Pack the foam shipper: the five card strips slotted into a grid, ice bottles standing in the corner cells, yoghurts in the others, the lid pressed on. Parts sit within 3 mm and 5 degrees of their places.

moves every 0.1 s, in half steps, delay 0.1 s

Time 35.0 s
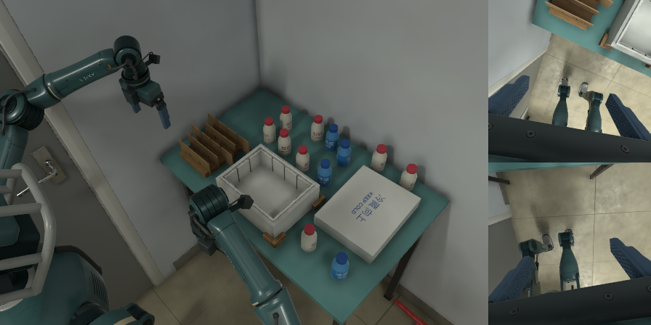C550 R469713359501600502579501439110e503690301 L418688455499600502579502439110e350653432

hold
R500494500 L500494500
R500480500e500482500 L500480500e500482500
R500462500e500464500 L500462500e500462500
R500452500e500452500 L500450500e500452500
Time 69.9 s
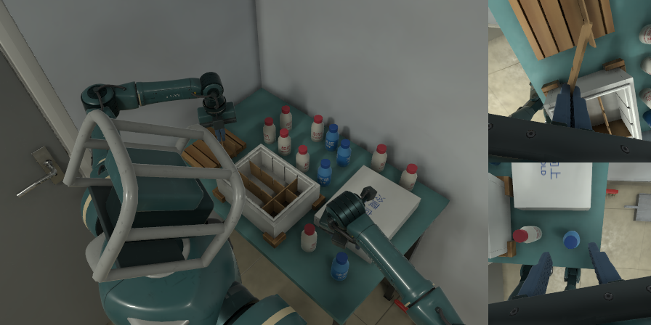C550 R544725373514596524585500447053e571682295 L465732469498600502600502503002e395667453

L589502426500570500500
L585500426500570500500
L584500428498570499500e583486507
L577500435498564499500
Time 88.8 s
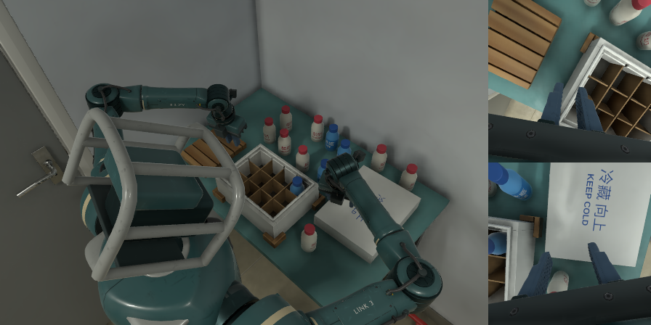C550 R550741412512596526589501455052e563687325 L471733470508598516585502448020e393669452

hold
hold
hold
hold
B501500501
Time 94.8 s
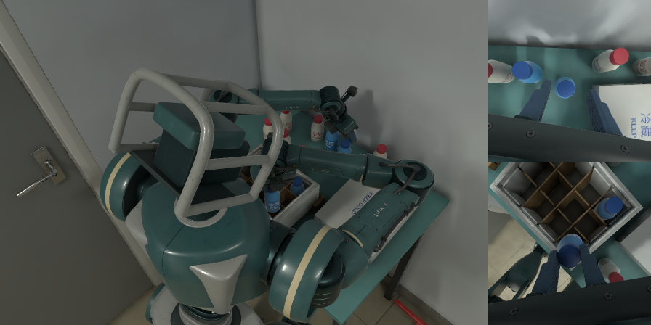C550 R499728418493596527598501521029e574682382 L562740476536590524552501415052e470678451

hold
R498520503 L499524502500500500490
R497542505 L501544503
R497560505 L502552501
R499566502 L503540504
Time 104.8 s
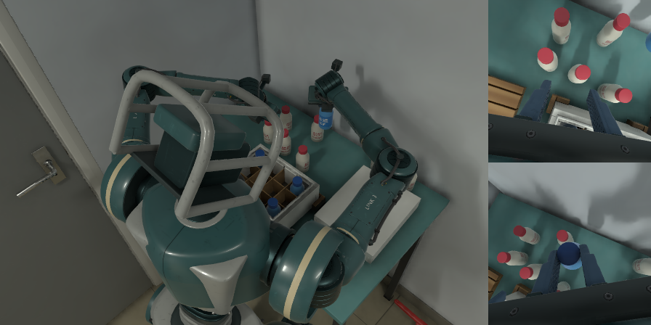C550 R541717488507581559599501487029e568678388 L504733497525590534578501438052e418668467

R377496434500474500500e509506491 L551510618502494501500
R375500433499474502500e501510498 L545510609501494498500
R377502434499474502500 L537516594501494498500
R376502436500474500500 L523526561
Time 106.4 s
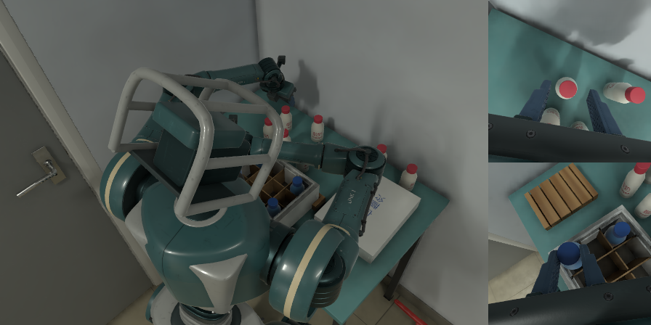C550 R470728450478581555593501536029e553685397 L515741523524590536581502442052e439677466

hold
R504518497 L500520500500500500490
R505538496 L501540498
R504560497 L501550498
R501568498 L502540501
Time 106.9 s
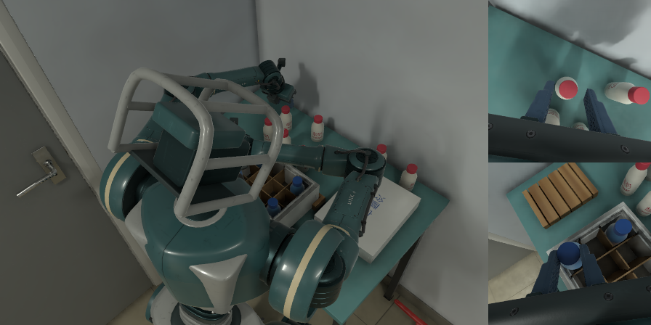C550 R470733449478581555593501536029e554688396 L515746522524590536581502442042e440680465

R501566498 L502532501
R501554498 L503526499
R503538499 L501514498
R503524499
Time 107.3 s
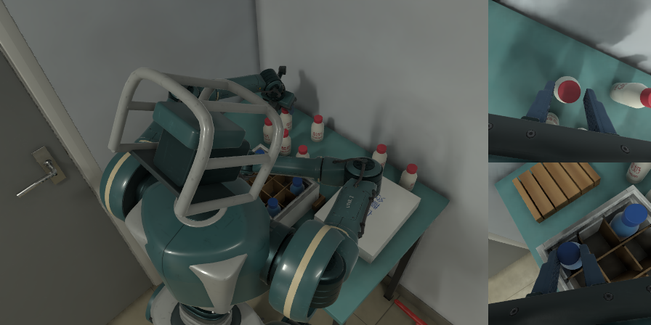C550 R471746449478581555593501536029e553694395 L516752522524590536581502442042e442683465

R502510501 L499500502
hold
L500502500
hold
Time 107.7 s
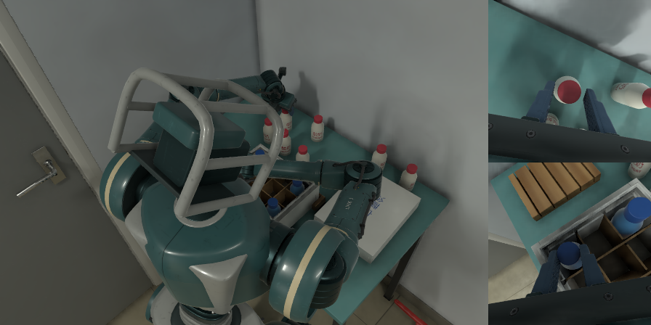C550 R471748449478581555593501536029e553695395 L516752522524590536581502442042e442683465

R500500500
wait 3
R500500500500500500515 L500500500500500500460
R500500500500500500513 L500500500500500500460
L500500500500500500460
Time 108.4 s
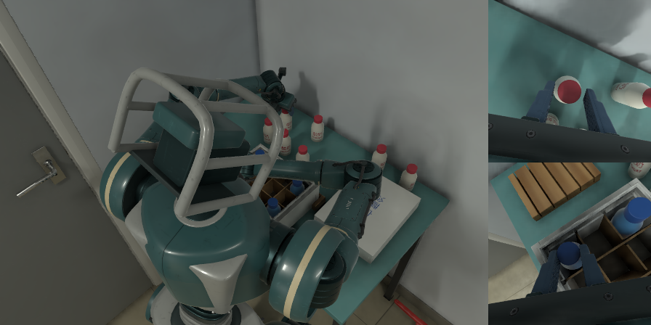C550 R471748449478581555593501536035e553695395 L516752522524590536581502442037e442683465

L500500500500500500468
hold
hold
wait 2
R498474499 L502468501
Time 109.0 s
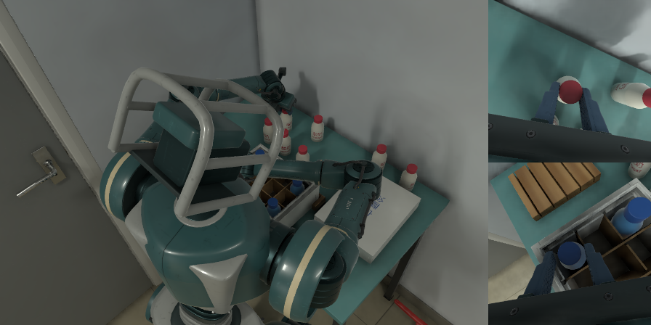C550 R471748449478581555593501536042e553695395 L516752522524590536581502442029e442683465

R501444498 L506434501
R529424502497506501500 L506396501
R565428511494512499510 L501382494
R602452518491520500500 L498374478
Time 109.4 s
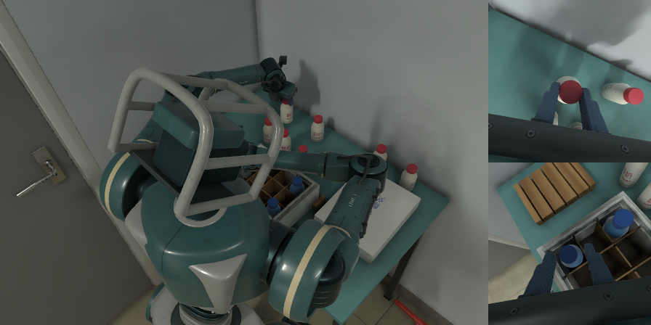C550 R475736449479581554594502534042e555689395 L516738523524590536581502442029e440677466

R625480522490526501500 L493384455500504500500
R637500521488528500500 L483420420499510502500
R637506521488528500500 L473462389499514502500
R635506525488528500500 L469492371500514500500
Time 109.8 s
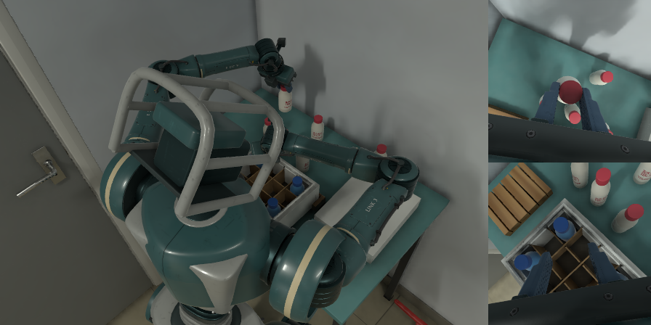C550 R504733454489586550599504514052e571683384 L513717507526590535578502437029e428663467

R636506527488528500500 L471500367498514499500e439480498
R637504526488528500500e535498462 L470504364497514501500e452482496
R637504521488528500500e528500465 L468502363497516501500e457484495
R638506519487526499500 L467502365499516502500
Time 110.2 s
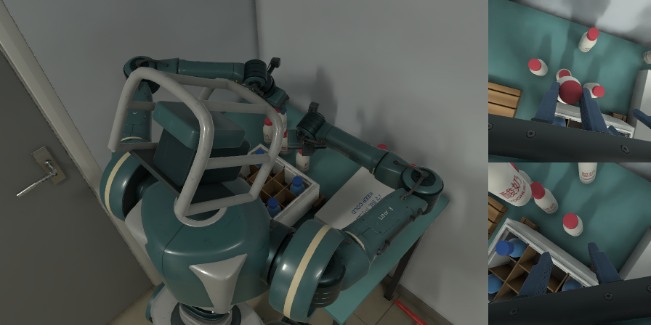C550 R529734458497589545600505496052e578682377 L507717483529590533572502431029e418660466

R637504521488526498500 L469502371499514502500
R638502524489528499500 L475520397498510499500
R635500525489528499500 L482540430498508499500
R634500526488528500500 L490554465
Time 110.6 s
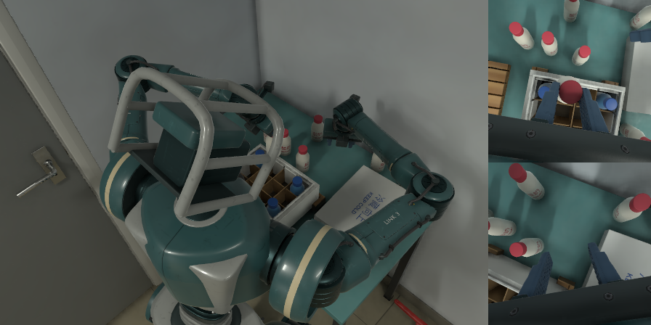C550 R561734463506593535596504474052e581681373 L501720459532590530565502424029e413660466

R629504528488528500500 L500550488
R621506526489526499500 L501530498
R606510520491522500500
R568520513496514500500
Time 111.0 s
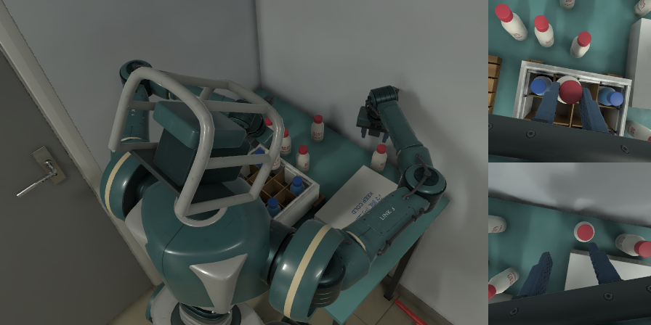C550 R584735468510596527591502458052e578680377 L501727457532590529565502424029e414663467

R533532507 L500500500
R510526503499502497500
hold
hold
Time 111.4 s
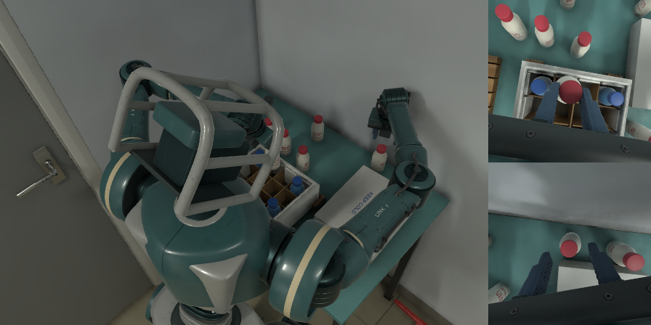C550 R591740469512596525589501454052e575682381 L501727458532590529565502424029e414663467

R497498501
hold
hold
R499522502500500500490 L497518496
R499544502 L496540491
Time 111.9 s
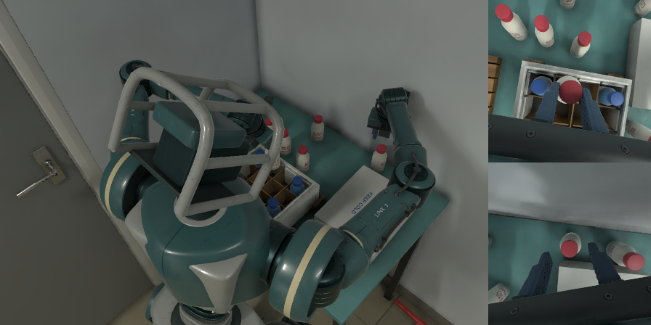C550 R591740469512596525589501454052e574683381 L501727458532590529565502424029e414663467

R497554501 L496562491e511524504
R500544500 L498568495
R500534500 L499566497
R500526500 L501556498
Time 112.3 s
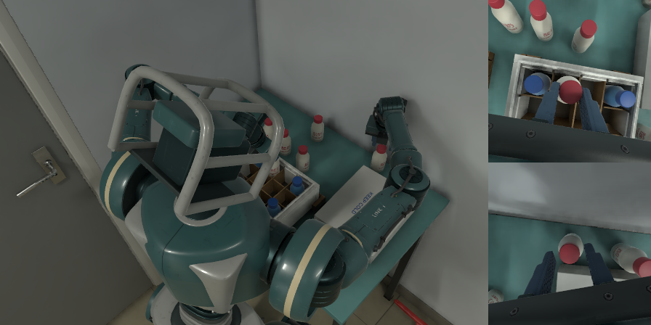C550 R591749469512596525589501454042e573686382 L500738456532590529565502424029e416668467

R500514500 L500540500
L499526502
hold
L500502500
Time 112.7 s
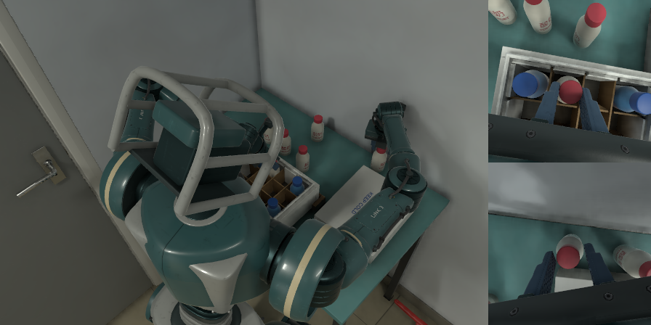C550 R591753469512596525589501454042e572688382 L500748456532590529565502424029e418673468

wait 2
L500498500
L499496502
L500496504
L500496504
L501500503
